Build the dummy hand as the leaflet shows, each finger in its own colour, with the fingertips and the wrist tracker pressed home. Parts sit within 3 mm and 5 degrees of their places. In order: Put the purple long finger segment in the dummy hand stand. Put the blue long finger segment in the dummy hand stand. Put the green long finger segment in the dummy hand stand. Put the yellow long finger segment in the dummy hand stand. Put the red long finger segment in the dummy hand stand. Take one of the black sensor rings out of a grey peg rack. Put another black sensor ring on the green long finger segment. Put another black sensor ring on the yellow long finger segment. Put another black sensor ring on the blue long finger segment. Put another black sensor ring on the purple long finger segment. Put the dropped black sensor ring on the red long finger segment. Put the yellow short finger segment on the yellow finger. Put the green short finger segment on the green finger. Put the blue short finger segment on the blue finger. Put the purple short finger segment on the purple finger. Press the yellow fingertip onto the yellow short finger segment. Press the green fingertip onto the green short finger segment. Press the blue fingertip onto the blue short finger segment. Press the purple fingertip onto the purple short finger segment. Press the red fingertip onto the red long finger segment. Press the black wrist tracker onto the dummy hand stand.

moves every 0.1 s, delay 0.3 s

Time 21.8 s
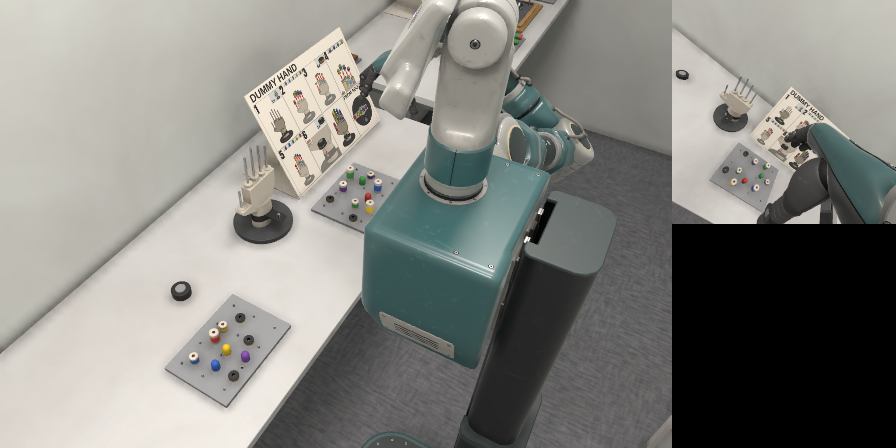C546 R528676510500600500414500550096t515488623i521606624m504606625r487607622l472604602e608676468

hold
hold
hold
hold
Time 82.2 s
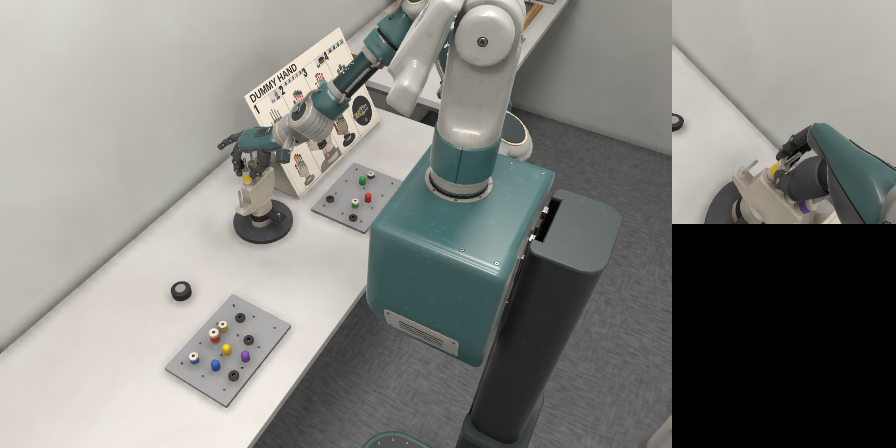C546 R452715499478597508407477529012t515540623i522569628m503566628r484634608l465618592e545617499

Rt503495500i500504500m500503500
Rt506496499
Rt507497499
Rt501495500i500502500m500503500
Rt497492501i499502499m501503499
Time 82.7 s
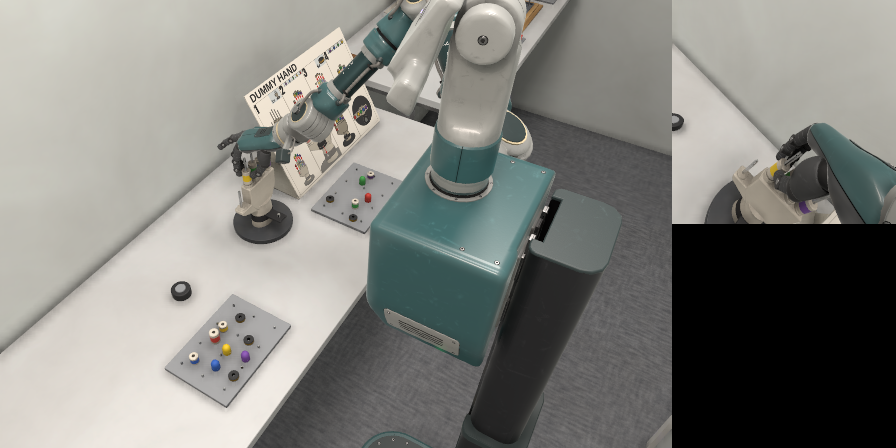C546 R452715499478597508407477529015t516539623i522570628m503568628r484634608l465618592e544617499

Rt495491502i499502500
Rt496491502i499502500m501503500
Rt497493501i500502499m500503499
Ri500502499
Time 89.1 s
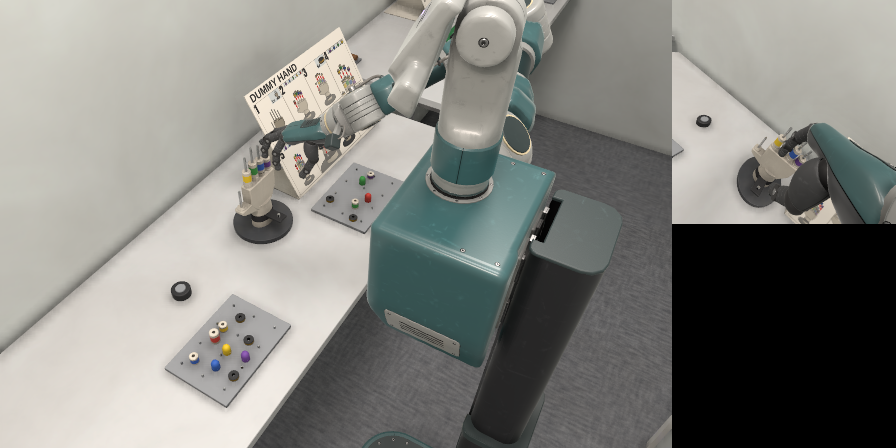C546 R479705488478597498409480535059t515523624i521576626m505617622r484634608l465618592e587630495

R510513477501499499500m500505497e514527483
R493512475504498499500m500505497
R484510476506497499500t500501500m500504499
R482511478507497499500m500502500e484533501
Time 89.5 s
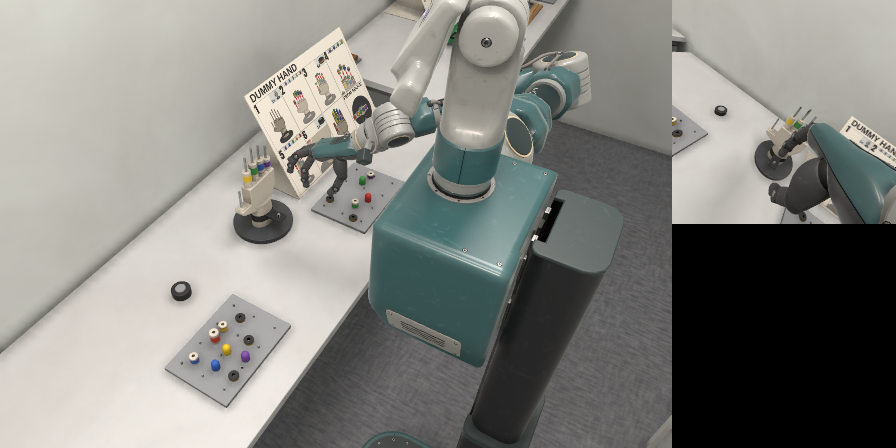C546 R493711481478597494409482538063t515522624i521576626m505624620r484634608l465618592e606650483

R480510478507497500500t500499500m500501500
R479510475507496500500t500499500m500502499
R476511472508495499500
R473512470509495499500
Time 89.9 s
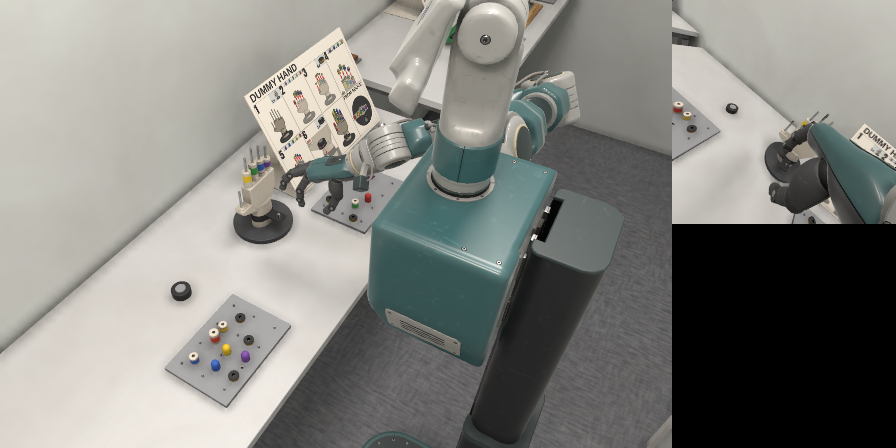C546 R489715471479598500408480533064t515523624i521576626m504629618r484634608l465618592e601661483

R472512470510495500500m500501500
R472512470510495500500
R472513469510496499500m500501500
R471513469510496499500m500502499
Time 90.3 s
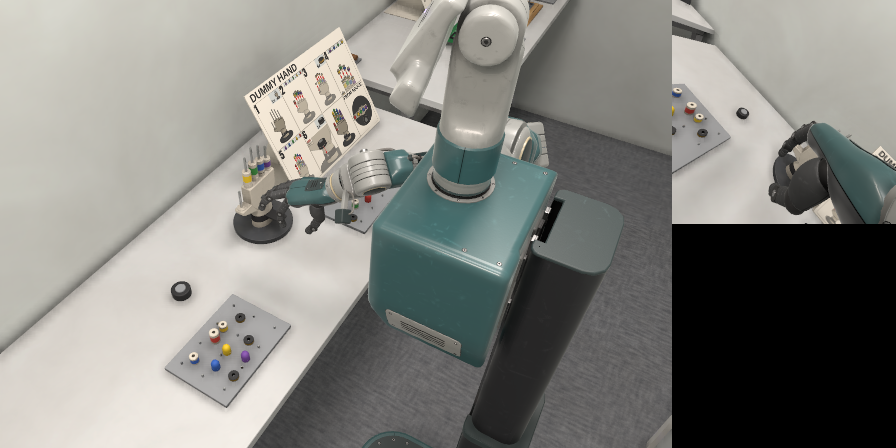C546 R478720461480597511406478524066t515522624i521576626m504631617r484634608l465618592e590685476

R472514469510495499500
R474514470510495500500
R474513470510495500500m500501500
R474513470510495499500
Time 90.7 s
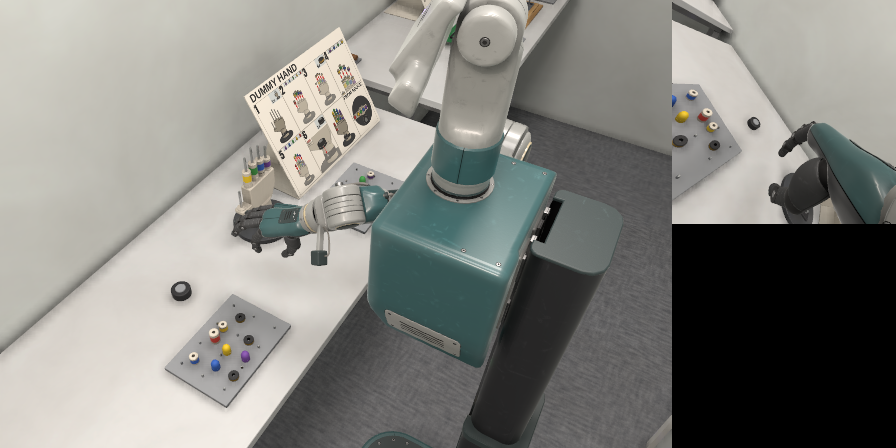C546 R466726448480595523404476514067t515522624i521576626m504632617r484634608l465618592e574702465

R474513469510495499500e469513480
R474514469509495500500m500501499
R474513470509495500500m500502499
R477510473508496500500
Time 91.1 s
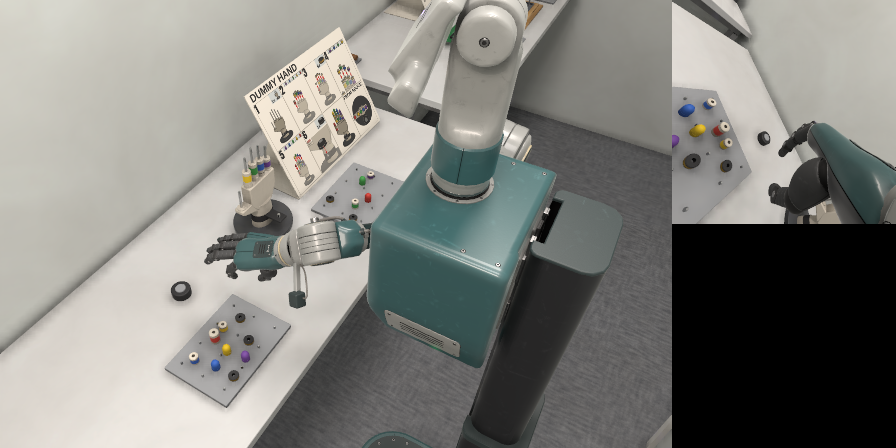C546 R456731438478591534403475505068t515522624i521576626m504634616r484634608l465618592e561710455

R481509477507497499500m500501500
R486507483505497500500m500501500
R491504489503498500500
R495502494m500501499
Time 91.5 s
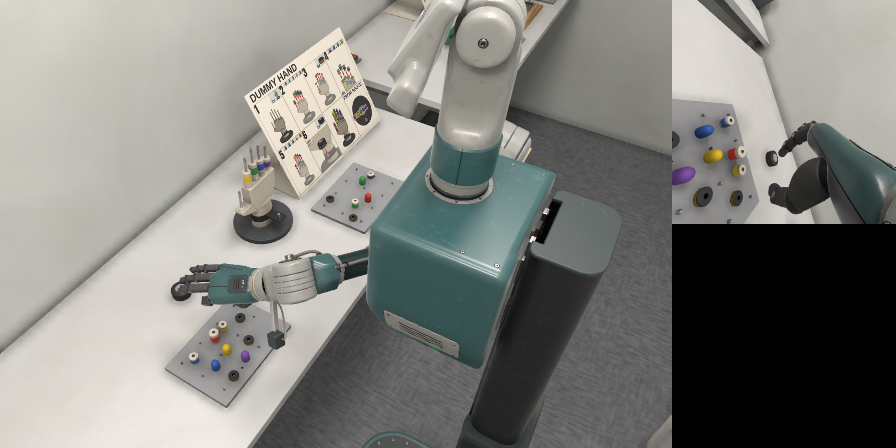C546 R444737424476585546403476494069t515522624i521576626m504636615r484634608l465618592e549715445

R498500496m500502499
Rt500501500
Rm500501500
Rm500501500
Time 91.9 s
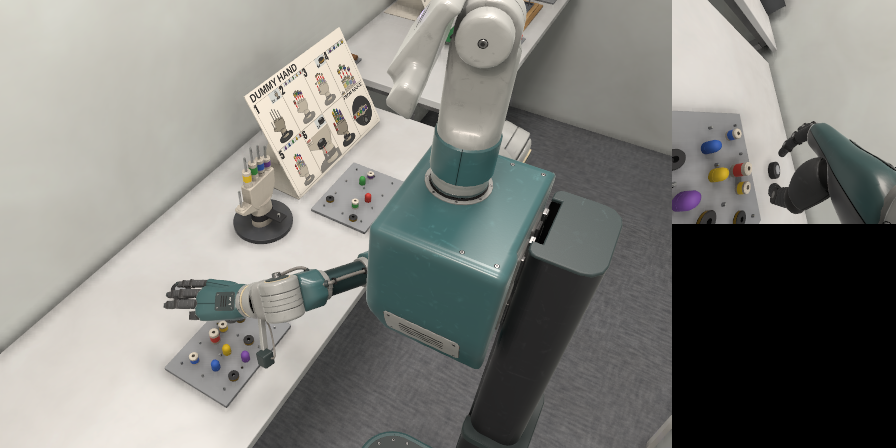C546 R439739420476583550403478490069t515522624i521576626m504637615r484634608l465618592e544715441

R500500499501500500500
hold
R500501499
R501504500
R501508500
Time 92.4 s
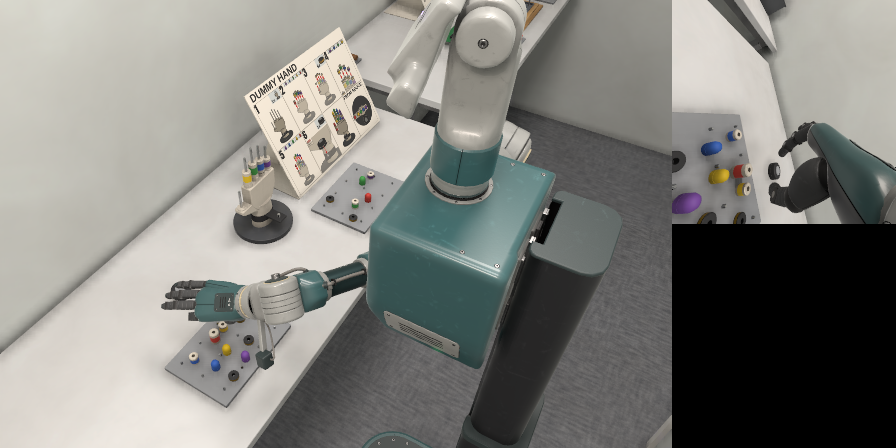C546 R439739419476583550403478490070t515523624i521576626m504640614r484634608l465618592e544715441

R501511499
R500515499e502500502
R500519499
R501518499
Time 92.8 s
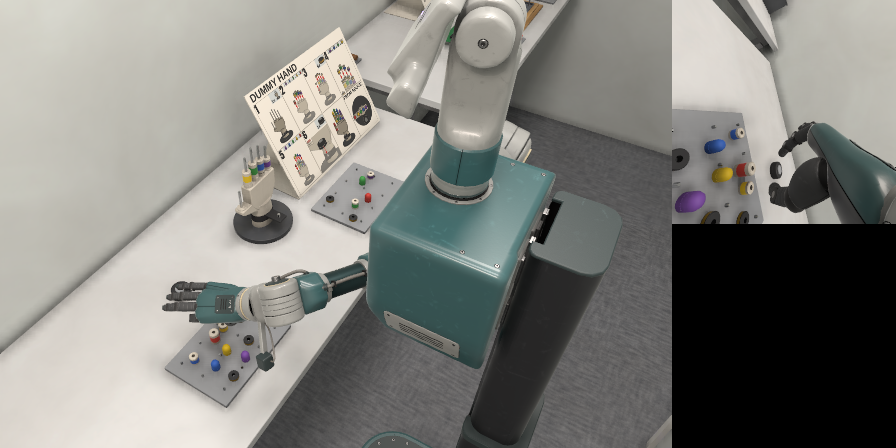C546 R439741420476583551403478490070t515523624i521576626m504640614r484634608l465618592e545716441

R501516498
R501513499
R501512500
R500509499
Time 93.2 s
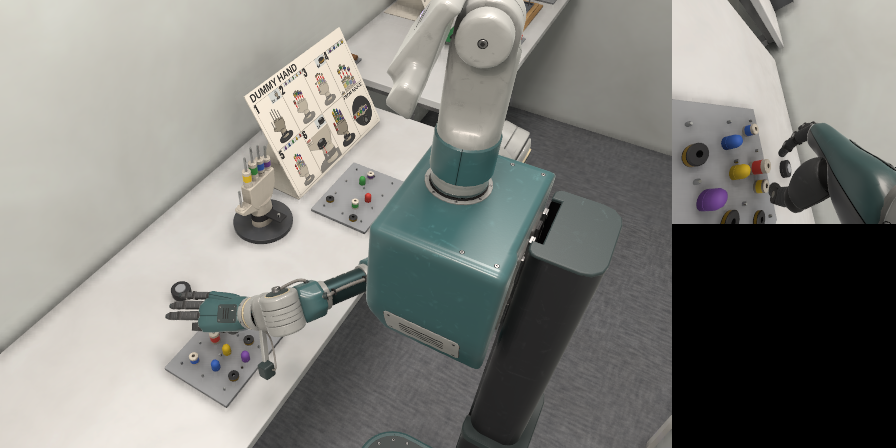C546 R439749420476583551403478490070t515523624i521576626m504640614r484634608l465618592e546716441

R500506499
hold
R501501499
hold
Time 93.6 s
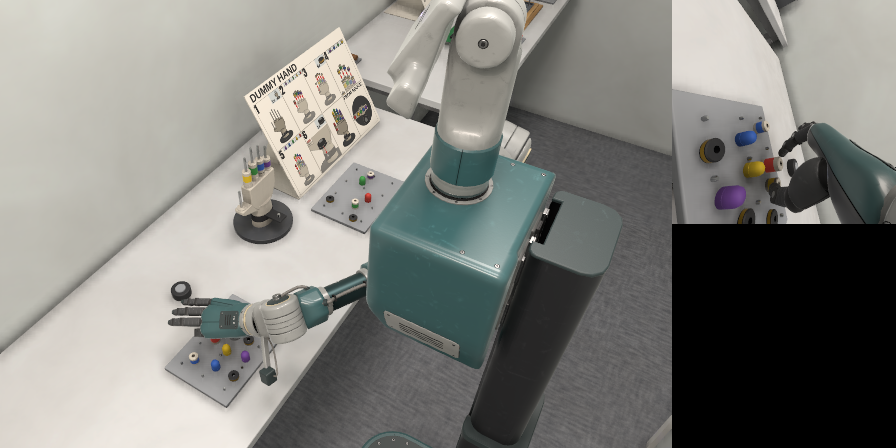C546 R439753420476583551403478490070t515523624i521576626m504640614r484634608l465618592e546716440

R500500499
hold
hold
hold
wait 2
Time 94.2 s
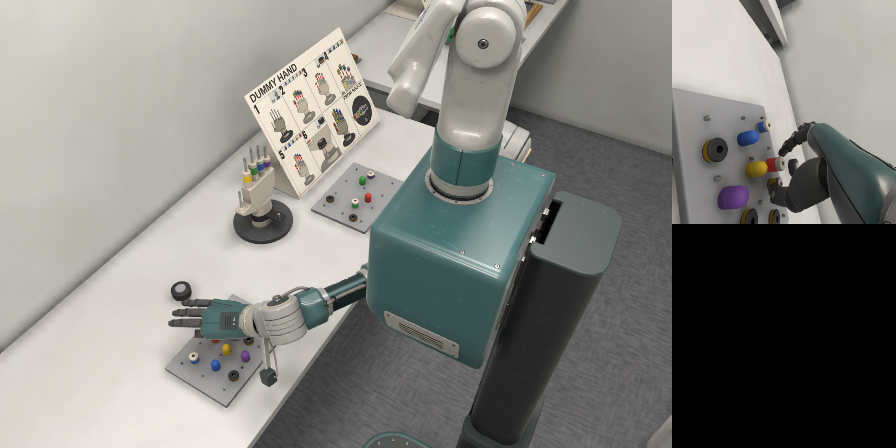C546 R439754420476583551403478490070t515523624i521576626m504640614r484634608l465618592e546716440

hold
R500500497
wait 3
Rt501505499i501497500
Rt499508500
Ri502497501
Rt499507500i501498501
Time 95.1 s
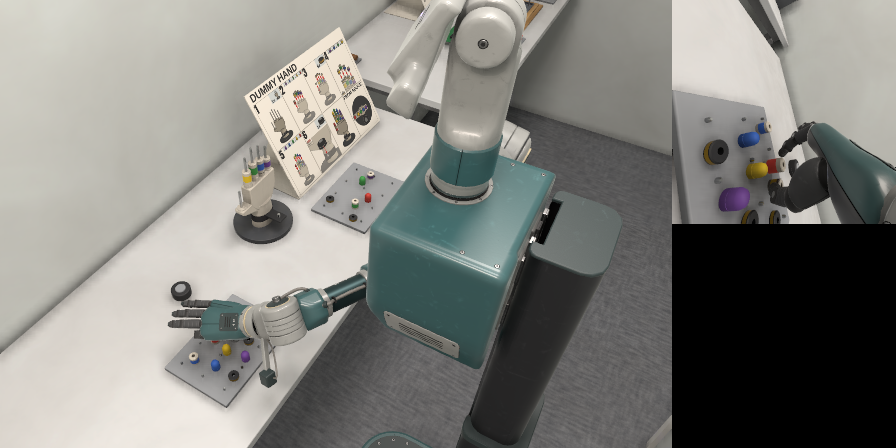C546 R439754419476583551403478490070t515523624i521576626m504640614r484634608l465618592e546716439

Rt501508499i500498500
Rt501509499i500498500
Rt501508499i500498500
Ri500498501
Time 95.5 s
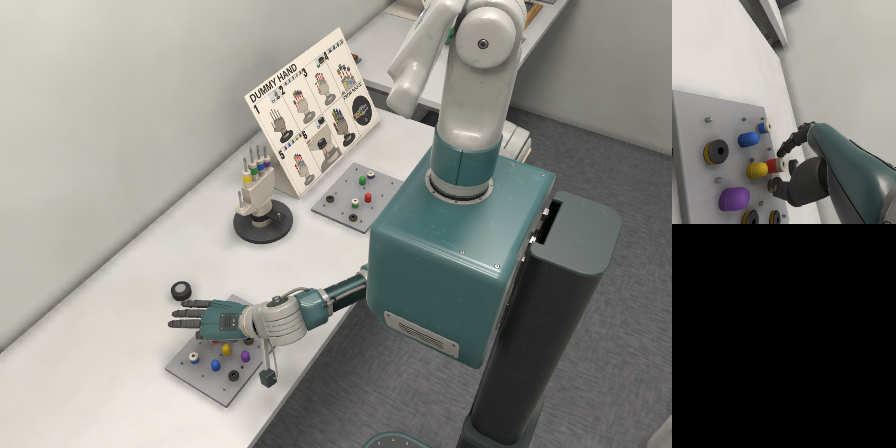C546 R439754419476583551403478490061t514531624i523573627m504640614r484634608l465618592e546716439

Rt500501500i500498500
Rt500500501
Rt500499501i499498500
Rt499500501i499498500
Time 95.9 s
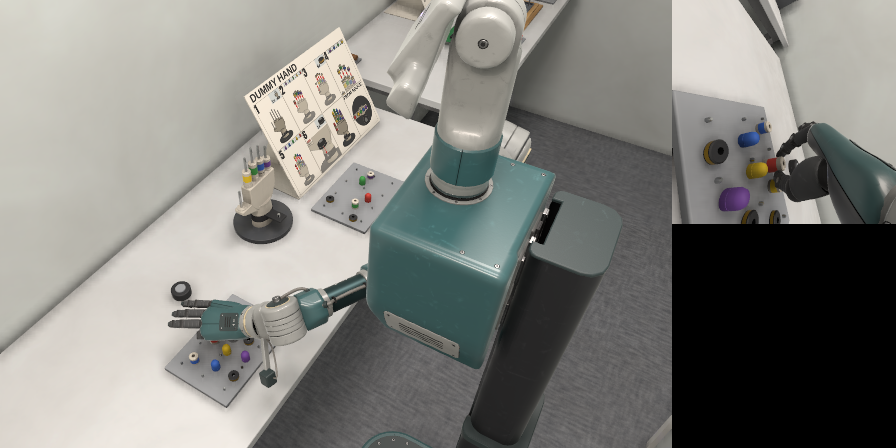C546 R439754419476583551403478490051t515540623i523571627m504640614r484634608l465618592e546716439

R501499499t499499501
R501496498
R501493498
R500486498
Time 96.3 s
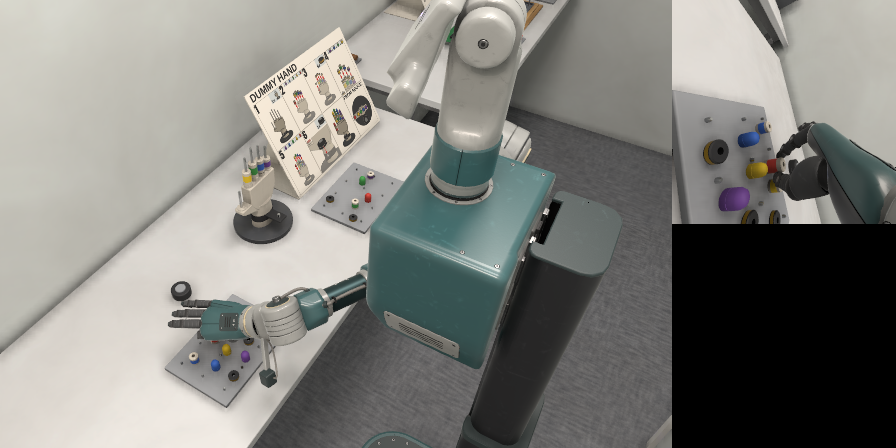C546 R439754419476583551403478490051t514538624i522570628m504640614r484634608l465618592e546716439

R500479499t501500499i500499500
R500472503500501500500e495497508
R501467509500502500500t501499500
R501466517500505500500t500501499i500498500
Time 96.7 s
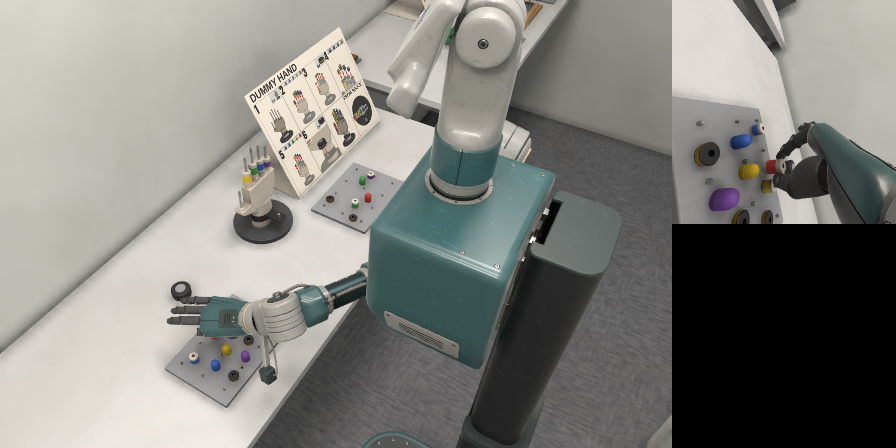C546 R439751419476583551403478490052t514537625i522569628m504640614r484634608l465618592e546716440

R502469524500507500500t500503499
R503473529500509500500t500502500
R504477532501510500500t500503500
R504480534501510499500t500503500
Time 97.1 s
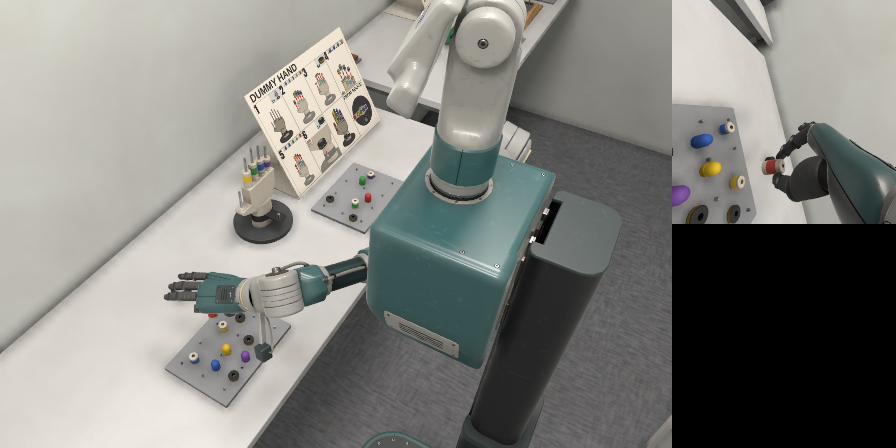C546 R440736425478583551403477495052t515537624i522568628m504640614r484634608l465618592e544715443

R504482536500510499500t500504499e496495513
R504481536500511500500
R504482536501511500500t500502499
R504482536501511500500t499500500
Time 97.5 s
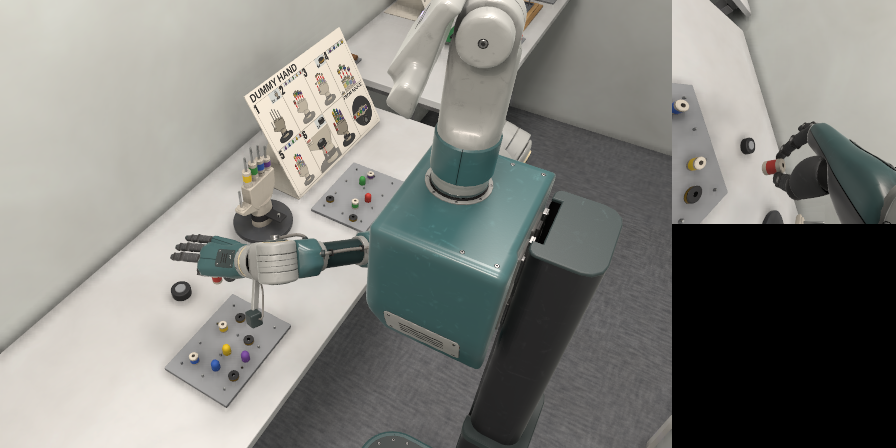C546 R441728437485583554403478507051t514538625i522569628m504640614r484634608l465618592e544714446

R504481536501510500500
R504481536501510500500
R504482537501510500500t502500500e494491514
R505483538500510500500t503500500
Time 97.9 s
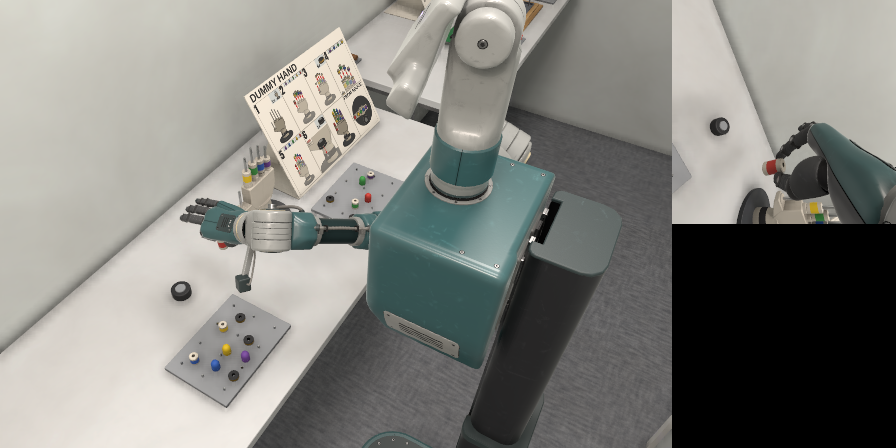C546 R443719456495583556406478524051t513538624i522569628m504640614r484634608l465618592e542712451

R505484538500509500500t502498500
R505486537501507500500t500498500
R505489537501505500500
R505493534t500501499
